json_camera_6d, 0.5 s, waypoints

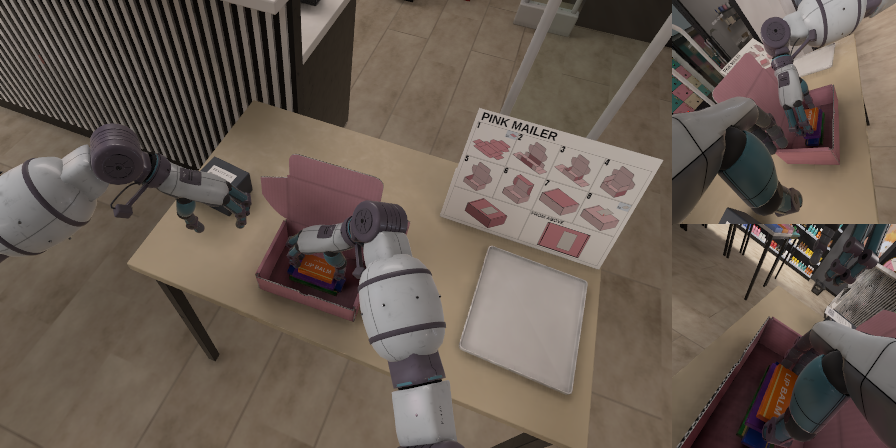R -44 100 1048, -6 55 83, -94 -32 15, 80, tips 22 6 153, 30 106 154, 6 106 154. L -250 -3 951, 6 55 83, -98 18 -5, 66, tips 21 -15 153, 30 -101 154, 6 -101 155. Base. Camera 993, 3 -56 -83
{"right": {"position": [-0.044, 0.100, 1.048], "rotation": [-0.345, 0.770, -0.537, -0.937, -0.316, 0.149], "gripper": 0.080, "thumb": [0.022, 0.006, 0.153], "index": [0.030, 0.106, 0.154], "middle": [0.006, 0.106, 0.154]}, "left": {"position": [-0.250, -0.003, 0.951], "rotation": [0.181, 0.816, -0.549, -0.982, 0.182, -0.053], "gripper": 0.066, "thumb": [0.021, -0.015, 0.153], "index": [0.030, -0.101, 0.154], "middle": [0.006, -0.101, 0.155]}, "base": [0.000, 0.000, 0.000]}

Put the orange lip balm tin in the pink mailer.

{"right": {"position": [-0.045, 0.104, 1.054], "rotation": [-0.348, 0.772, -0.532, -0.936, -0.320, 0.149], "gripper": 0.065, "thumb": [0.022, 0.023, 0.153], "index": [0.030, 0.096, 0.154], "middle": [0.006, 0.100, 0.154]}, "left": {"position": [-0.250, -0.005, 0.951], "rotation": [0.182, 0.812, -0.554, -0.982, 0.184, -0.053], "gripper": 0.066, "thumb": [0.021, -0.014, 0.153], "index": [0.030, -0.101, 0.154], "middle": [0.005, -0.102, 0.155]}, "base": [0.000, 0.000, 0.000]}
